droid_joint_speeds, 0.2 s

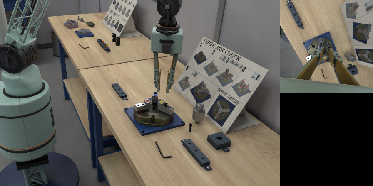R joints 38 24 108 0 47 82, 575 -419 146, 0 0 -100, 87 -50 0, 27. Torso joints 28. Base. Camera 54 -1352 717, 35 79 -50, 92 -39 3

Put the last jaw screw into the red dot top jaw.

[0.19, 0.28, -0.45, 0.02, 0.19, -0.17, 0.84, 0.000, 0.000, 0.000, 0.00]
